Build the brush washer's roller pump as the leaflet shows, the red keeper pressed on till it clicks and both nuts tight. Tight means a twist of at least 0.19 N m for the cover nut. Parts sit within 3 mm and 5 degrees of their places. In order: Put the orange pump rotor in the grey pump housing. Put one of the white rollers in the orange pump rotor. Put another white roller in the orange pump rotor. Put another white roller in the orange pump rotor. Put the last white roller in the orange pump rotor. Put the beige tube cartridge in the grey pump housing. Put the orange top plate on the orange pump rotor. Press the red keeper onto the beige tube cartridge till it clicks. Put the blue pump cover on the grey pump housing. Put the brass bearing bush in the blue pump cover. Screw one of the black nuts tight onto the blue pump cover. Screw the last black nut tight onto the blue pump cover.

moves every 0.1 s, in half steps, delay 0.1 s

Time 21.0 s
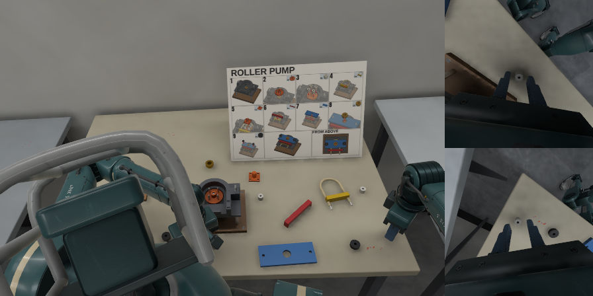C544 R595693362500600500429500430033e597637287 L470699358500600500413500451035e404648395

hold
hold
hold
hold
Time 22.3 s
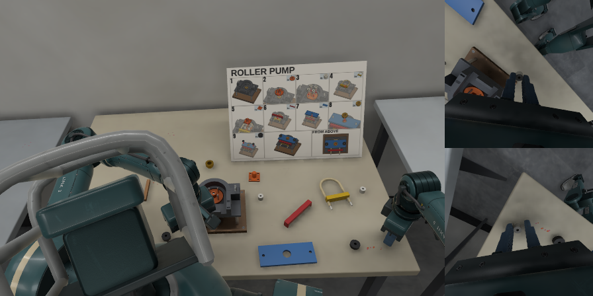C544 R595701362500600500429500430019e597638287 L470676358500600501415501448015e405635395

L524420550498480499500e495430485
L537452578497478501500e502456490
L546484594500478500500e514486497
L545514596502482501500
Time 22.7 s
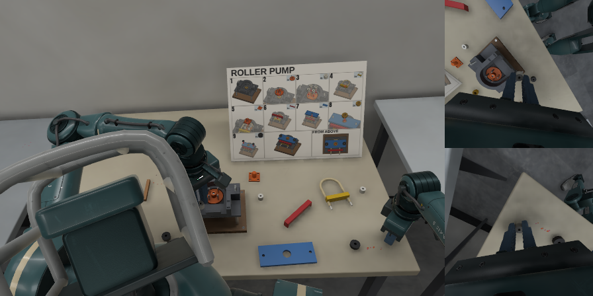C544 R595701362500600500429500430014e597638287 L476661371500600499423499436015e405620392

L538530585503486499500
L524536554
L510536523
L504528506
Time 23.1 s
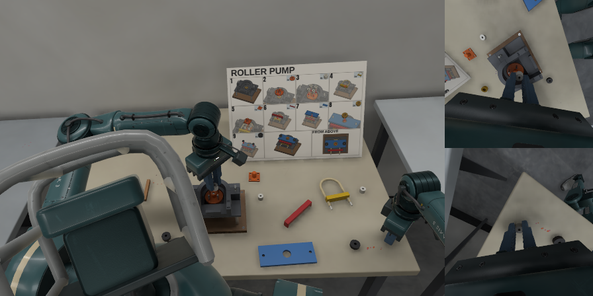C544 R595701362500600500429500430014e597638287 L483668386500600500429500430015e409624394

L501520503500500500500
L502512501
L502506501
L500502500
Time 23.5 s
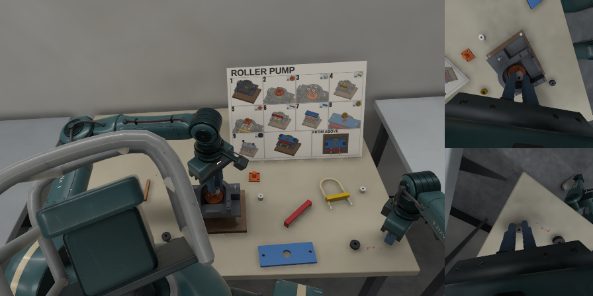C544 R595701362500600500429500430014e597638287 L483671386500600500429500430015e409626394

hold
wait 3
L500502500
L501506503
L501510503
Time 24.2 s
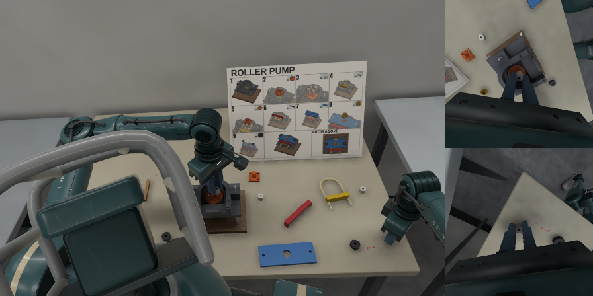C544 R595701362500600500429500430014e597638287 L483671386500600500429500430015e409626394

L501512503
L500512500
L500512500
L499512502
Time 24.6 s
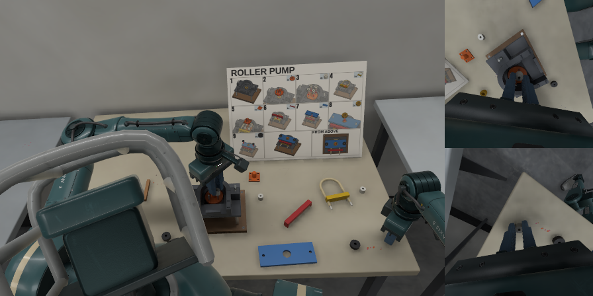C544 R595701362500600500429500430014e597638287 L483674386500600500429500430015e409628394

L499512502
L500512500
L500512500
L500510500
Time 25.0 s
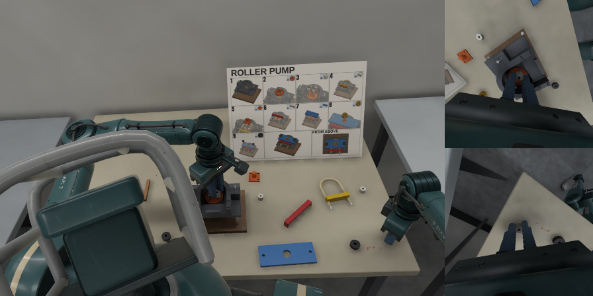C544 R595701362500600500429500430014e597638287 L483676387500600500429500430015e409629394

L500510500
L500512500
L500512500
L500510500
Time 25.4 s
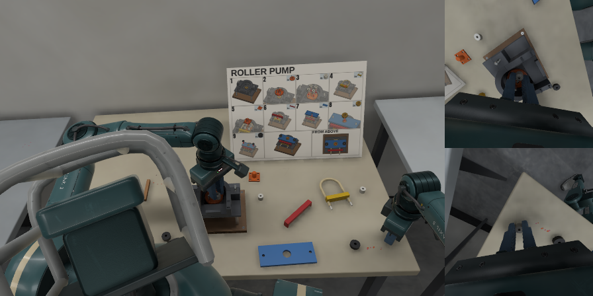C544 R595701362500600500429500430014e597638287 L483679387500600500429500430015e409630395

L500506500
hold
L500502500
hold
L500502500
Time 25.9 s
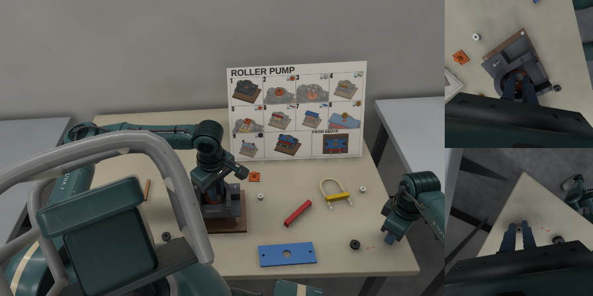C544 R595701362500600500429500430014e597638287 L483680387500600500429500430015e409631395

hold
hold
L500502500500500500514
L500502500500500500505
hold
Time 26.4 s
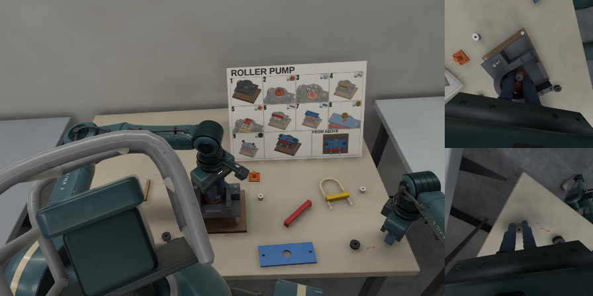C544 R595701362500600500429500430014e597638287 L483680387500600500429500430024e409631395

hold
R500488500 L500488500e501486498
R500466500 L500470500
R489440502 L495446507
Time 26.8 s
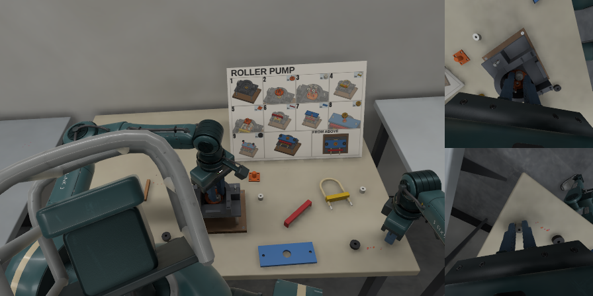C544 R595699362500600500429500430014e597638287 L483678387500600500429500430020e409630394

R466420506 L488424521
R436424516 L473430548500500500513
R408446523 L458462576
R391464529 L449492596
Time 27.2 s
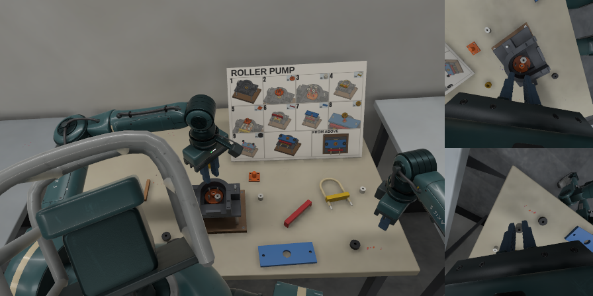C544 R586684364500600500429501430014e597635289 L479665394500600500429500430025e406624393

R386472530e491474563 L445504601e460508498
R385474527e485470567 L445514599e467508498
R385472527499500502500 L445522599500500500500e475512499
R386474530 L448530598
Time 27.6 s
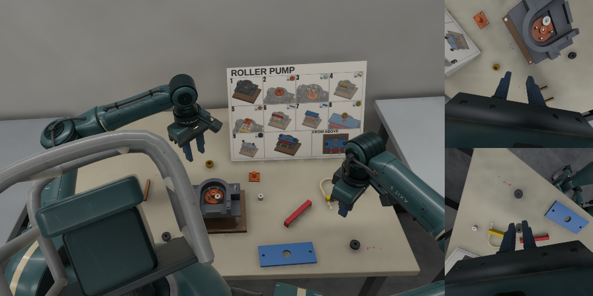C544 R558676371500600500429500430014e594629306 L466667418500600500429500430033e397626393

R386472530 L449534596
R384472529 L450536592
R387474528 L451536589
R386474530e441464582 L462530573
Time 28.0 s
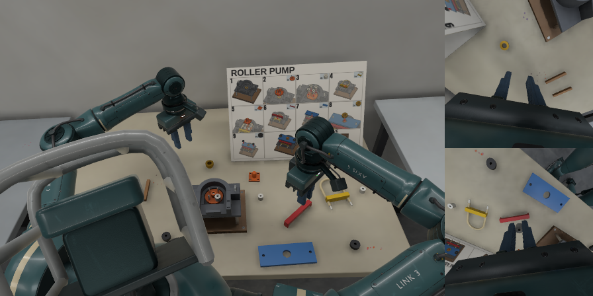C544 R533671378500600500429500430014e585623324 L455674438500600499429500430033e396631393

R386472530 L475520548
R384474529500500500500 L488510525
R382478528 L496504511
R384484531
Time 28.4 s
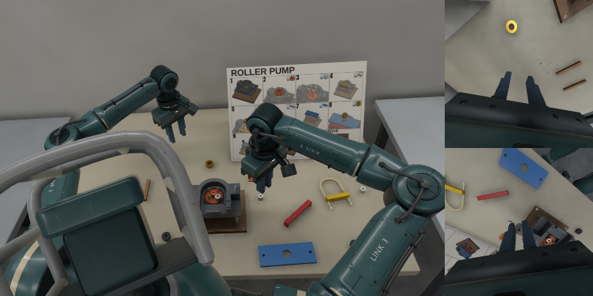C544 R511666383501600499429500430014e574618337 L451677445500600500429500430033e397632394

R385490531 L503500499500498500500
R386504530
R396524527 L500500500
R419536521
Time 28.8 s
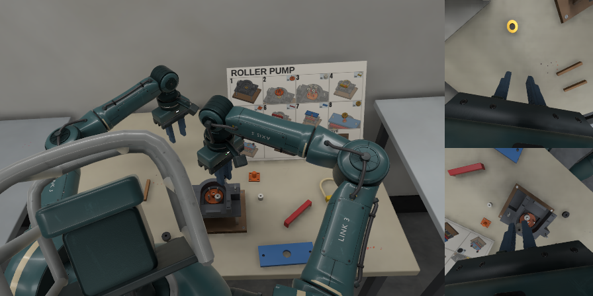C544 R484666390501600499429500430014e549615354 L452677445500600500429500429033e397632394

R462536511
R490530505499500502500
R499522502
R498516499
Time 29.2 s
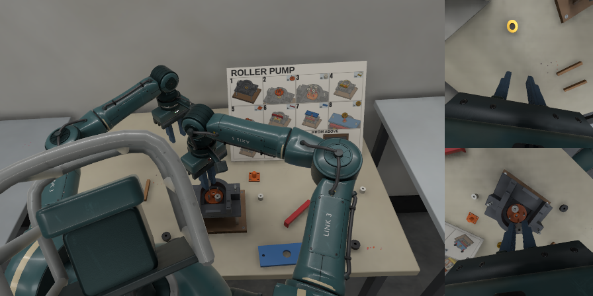C544 R479672392500600499429499430014e545618356 L452677445500600500429500429033e397632394

hold
R500504500
hold
hold
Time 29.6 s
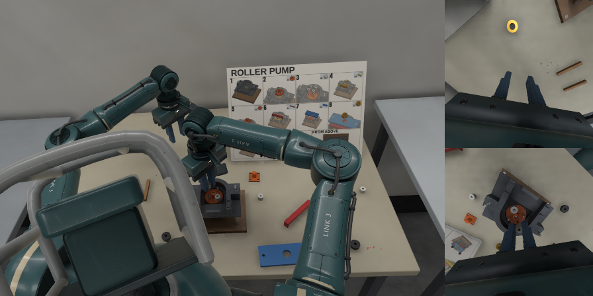C544 R478674392500600499429499430014e545619357 L452677445500600500429500429033e397632394

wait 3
R501502503
R503506503
R503508503
R503510503501500498500
R501510503
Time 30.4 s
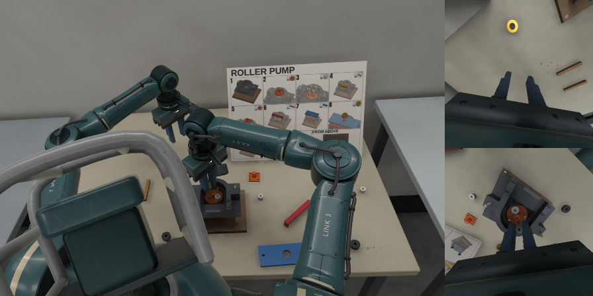C544 R479675392500600499429499430014e545620357 L452677445500600500429500429033e397632394

R500510500
R500510500
R500512500
R500512500
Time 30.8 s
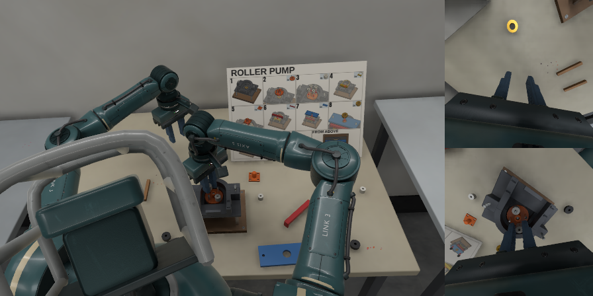C544 R479677392501600499429500430014e545621357 L452677445500600500429500429033e397632394

R500512500
R500510500
R500508500
R500508500e501496498
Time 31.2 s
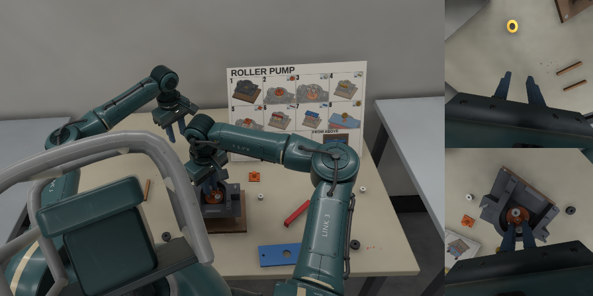C544 R479679392501600499429500430014e545622357 L452677445500600500429500429033e397632394

R500506500
hold
R500502500
hold
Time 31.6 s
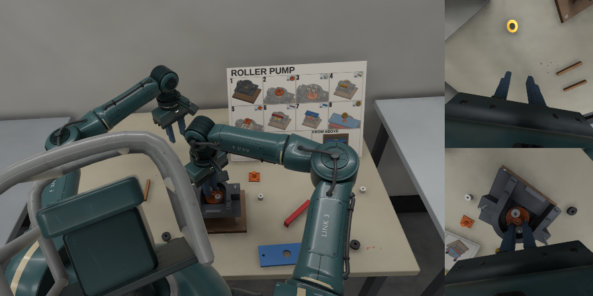C544 R479680392501600499429500430014e545621357 L452677445500600500429500429033e397632394

R500502500
hold
hold
R500500500500500500515
R500500500500500500505
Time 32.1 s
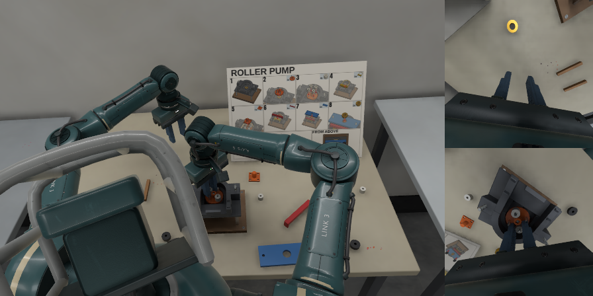C544 R479681393501600499429500430015e545622357 L452677445500600500429500429033e397632394

hold
hold
R500488500
R500468500
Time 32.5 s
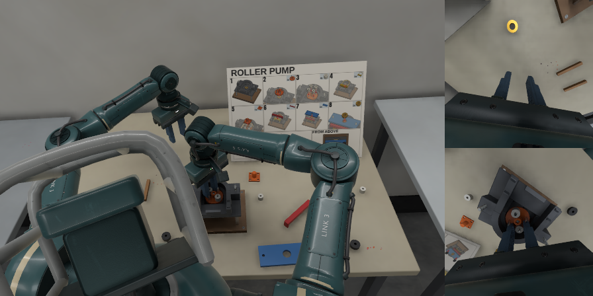C544 R479681393501600499429500430019e545622357 L452677445500600500429500429033e397632394

R510442502500496500500
R528420504500492500500
R558428509502484501514
R592460516502472501500
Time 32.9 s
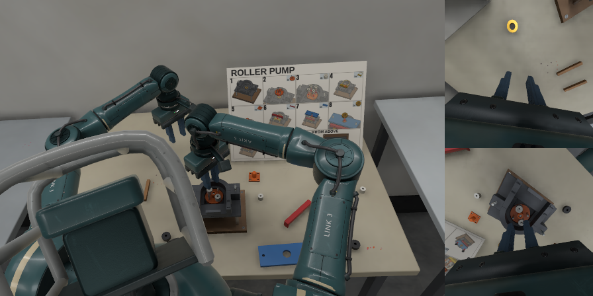C544 R482670393501600500431500428019e546617355 L452677445500600500429500429033e397632394

R614490520500462500500
R620506522498460499500
R602532517500462500500
R572572512500462500500
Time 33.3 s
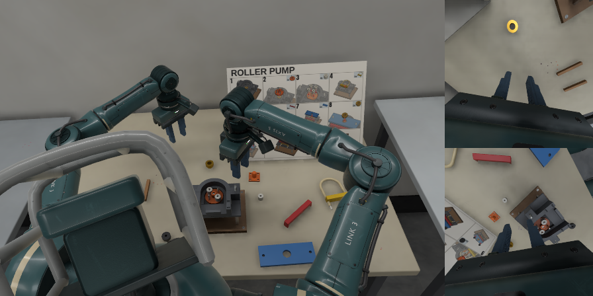C544 R507665397500600500454500411033e564620347 L452677445500600500429500429033e397632394

R538602508500468500500
R513610505500478500500e515548499
R502592501500488500500
R498556499
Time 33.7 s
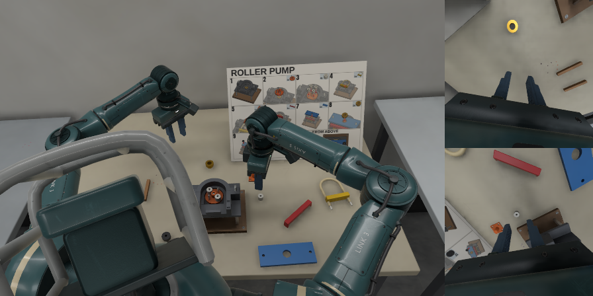C544 R514684399499600500472500404033e568629346 L452677445500600500429500429033e397632394

R500530500
R500516500
R500508500
hold
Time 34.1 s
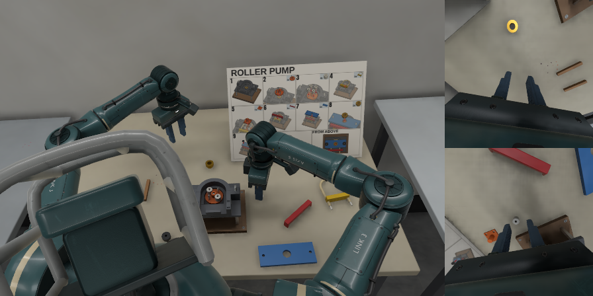C544 R514693398500600500474500404033e568632346 L452677445500600500429500429033e397632394

hold
R500500500
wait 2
R502518505
R503536508501498498500
R502540505
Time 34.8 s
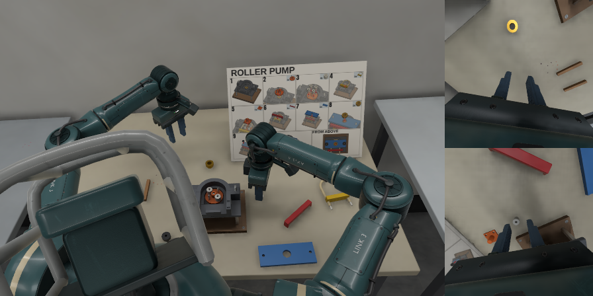C544 R514694399500600500473500404033e568633347 L452677445500600500429500429033e397632394

R499528502
R500514500
hold
hold
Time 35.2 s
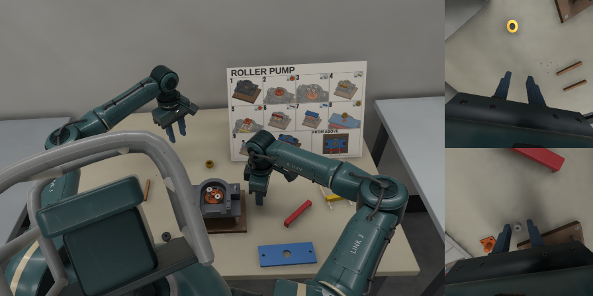C544 R514700400501600500474500403033e567636347 L452677445500600500429500429033e397632394

R500500500500500500467
hold
hold
hold
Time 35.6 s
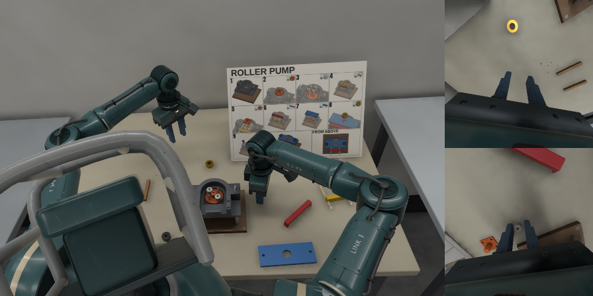C544 R514700400501600500474500403018e567636347 L452677445500600500429500429033e397632394

hold
hold
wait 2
R500478500
R500454500
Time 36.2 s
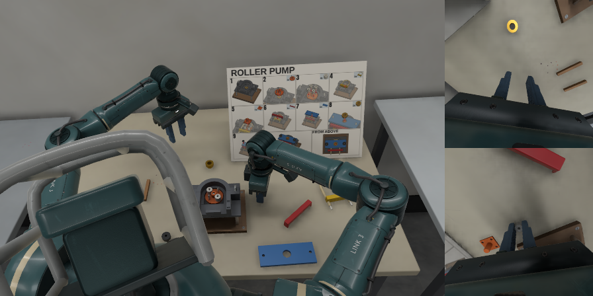C544 R514700399501600500474500403014e567636347 L452677445500600500429500429033e397632394

R500420500
R501398498500496500500
R499386497500476500500
R493390497500452500500
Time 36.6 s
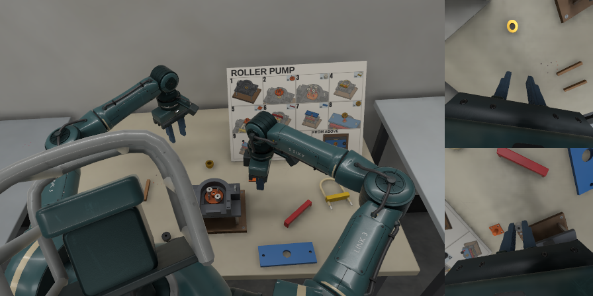C544 R514682400500600501477501403014e568629346 L452677445500600500429500429033e397632394

R465408491498432499500
R436434482498420499500
R412464477498414499500e451478527
R400492475500416500500
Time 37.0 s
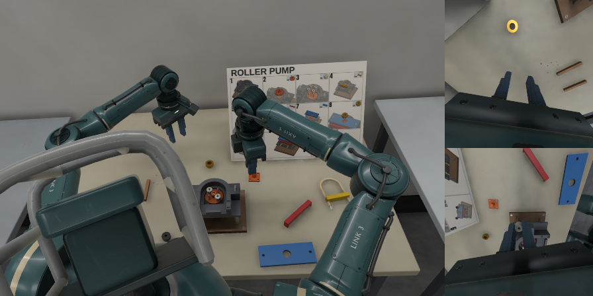C544 R502664396500600500536500407014e560620350 L452677445500600500429500429033e397632394

R402518476500430500500
R412532477500446500500
R444536485500470500500
R477534493500490500500
